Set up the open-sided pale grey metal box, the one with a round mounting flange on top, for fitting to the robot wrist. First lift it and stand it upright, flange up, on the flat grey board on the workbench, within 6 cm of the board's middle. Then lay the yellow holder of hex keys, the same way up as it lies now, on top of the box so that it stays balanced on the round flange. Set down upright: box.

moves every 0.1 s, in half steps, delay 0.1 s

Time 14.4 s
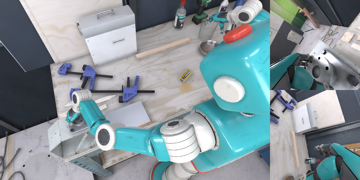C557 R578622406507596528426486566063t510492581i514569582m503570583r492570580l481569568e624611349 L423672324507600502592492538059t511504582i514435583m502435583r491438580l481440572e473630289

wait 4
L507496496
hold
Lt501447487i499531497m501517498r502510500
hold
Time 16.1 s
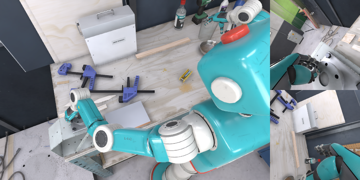C557 R578622406507596528426486566063t510492581i514569582m503570583r492570580l481569568e624610348 L423668324507600503592492538000t510456574i514456583m503451581r493447580l481441572e473629287

L509490499t506488484i498530485m500523494r499507499l500522500
Lt506490487i498523488r500507499l500522500
Lt500520513i500492506m500499503r500504501l500506500
Li501491507m500499503r500503501l501504500
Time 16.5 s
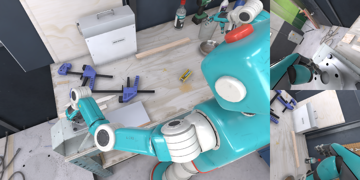C557 R579622406507596528426486566063t510492581i514569582m503570583r492570580l481569568e624611349 L424667325507600502592493538000t510455570i513473578m503466580r492454580l481462573e472629288

Li501494505m500500503r500504501l501504499
L502496496t501513508i500500501m500503501r500505500
L504478495t500512508i501500500r500505500
L506456494t500511506i500501499m500501499r500510500
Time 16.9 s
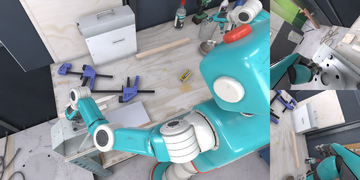C557 R578622406507596528426486566063t510492581i514569582m503570583r492570580l481569568e624611349 L423665324507600502592493538000t509460577i515468582m502467583r492459580l482466572e472629287

L508436490t500509505i500502499m500502499
L508422486
L507438480492500502500t499518506i501493502m500491502r499492502l497492502
L505468474482500506500t499541504i502473502m498469501r498467500l494473499
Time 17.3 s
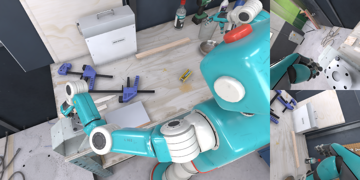C557 R578622406507596528426486566063t510492581i514569582m503570583r492570580l481569568e624611349 L424652322506600500592494538000t509462579i515467582m502467583r492466581l481465572e470625285

L498490462474500511500t499559495i502454495m498449492r499452492l496457487
L490498448468502512500t499552488i500452487m501454487r500458487l501463484
L483500436465502512500t500530486i498469486r502476488l503479486
L479500429463500513500i497485490m502489492l502491492
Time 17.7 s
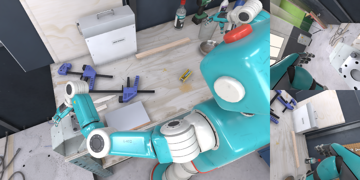C557 R578622406507596528426486566063t510492581i514569582m503570583r492570580l481569568e624611349 L422651312498598479593510537063t508521574i516417574m502416574r491417572l478422559e469623281

L481500432464500514500i498495496r501495496l501495494
L485500439463502513500t501501499i499499499
L488500444463502513500t502500499
L489502446462502511500
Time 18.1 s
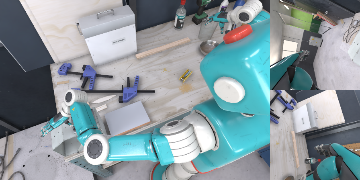C557 R578622406507596528426486566063t510492581i514569582m503570583r492570580l481569568e623611349 L417651299489588454591528531063t509525570i514413570m503412571r492412568l479417554e468622276

L490502448462504511500
L491502450462504511500
L493500453463504513500
L494498455463502513500
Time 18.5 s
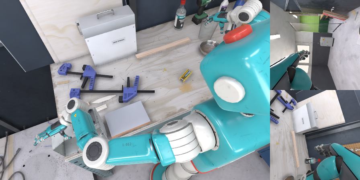C557 R578622406507596528426486566063t510492581i514569582m503570583r492570580l481569568e623611349 L414651289481571433589542519063t510524569i514413570m503412571r492412568l479417554e469622273

L495496456462504511500
L494492459461504509500
L496488463463504508500
L496484465464504510500
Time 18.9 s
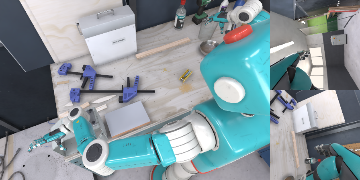C557 R578622406507596528426486566063t510492581i514569582m503570583r492570580l481569568e623611349 L412649280475549417586551504063t510524569i514413570m503412571r492412568l479417554e469622271

L498482469462504511500
L500480472462504511500
L501480474463504508500
L502478476463506508500
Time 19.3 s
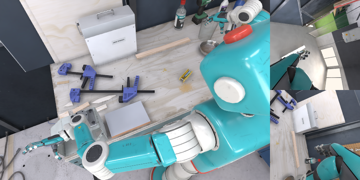C557 R578622406507596528426486566063t510492581i514569582m503570583r492570580l481569568e623611349 L411645275469523408582556486063t510524569i514413570m503412571r492412568l479417554e469622269

L503474477463506508500
L502474480463506508500
L502474485461506509500
L503474489462504511500
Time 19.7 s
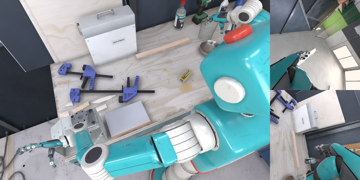C557 R578622406507596528426486566063t510492581i514569582m503570583r492570580l481569568e623611349 L410639271464495407577555467063t510524569i514413570m503412571r492412568l479417554e469620266

L503476493464506510500
L505478497463506508500
L505478497463506508500
L505476497463506508500
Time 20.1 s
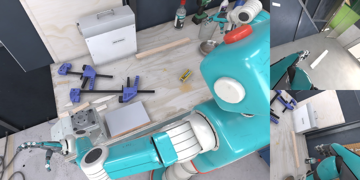C557 R578622406507596528426486566063t510492581i514569582m503570583r492570580l481569568e623611349 L410634271462468413572548450063t510524569i514413570m503412571r492412568l479417554e469620265

L508478498463508508500
L509482499463508508500
L507484500464508510500
L508484502462508511500
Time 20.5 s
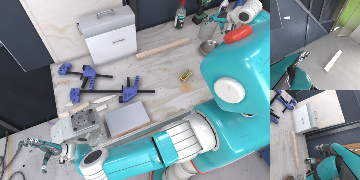C557 R578622406507596528426486566063t510492581i514569582m503570583r492570580l481569568e623611349 L411630271460444427566537435063t510524569i514413570m503412571r492412568l479417554e469618263

L510484506462508511500
L511486507463508508500
L512488509463508508500
L513492511464508510500
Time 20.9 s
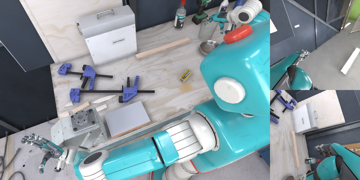C557 R578622406507596528426486566063t510492581i514569582m503570583r492570580l481569568e623611349 L413627274461424448560522423063t510524569i514413570m503412571r492412568l479417554e469617261

L514494512464510510500
L513498513464510510500
L514500512464510510500
L515502514466512509500
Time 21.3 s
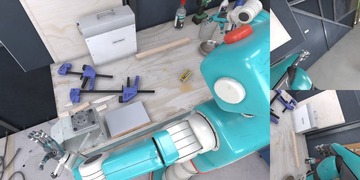C557 R578622406507596528426486566063t510492581i514569582m503570583r492570580l481569568e623611349 L415626278464411473553504415063t510524569i514413570m503412571r492412568l479417554e469617260

L517502513465512507500
L519502512463512508500
L521502511464512510500
L521504511466514509500
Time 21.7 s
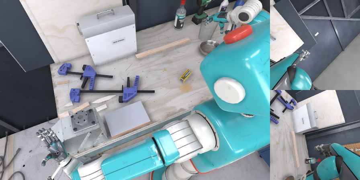C557 R578622406507596528426486566063t510492581i514569582m503570583r492570580l481569568e623611349 L418627281468405500546485412063t510524569i514413570m503412571r492412568l479417554e469615259

L521506511466514509500
L522508510466516509500
L524514509466516509500
L524516509466516509500
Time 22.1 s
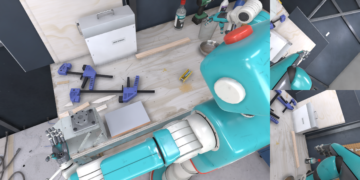C557 R578622406507596528426486566063t510492581i514569582m503570583r492570580l481569568e623611349 L422629285476407527537465414063t510524569i514413570m503412571r492412568l479417554e469613258

L520514507470514508500
L516510504478510506500
L513506502489504504500
L506502499497502502500
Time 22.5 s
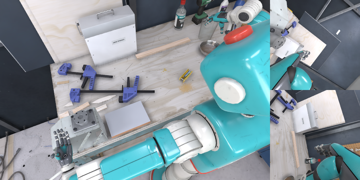C557 R578622406507596528426486566063t510492581i514569582m503570583r492570580l481569568e623611349 L425632286482412543533453418063t510524569i514413570m503412571r492412568l479417554e469612258

L503498498
L503498498500500500500
hold
Lt501500501
Lt511491506i501497498m500498500
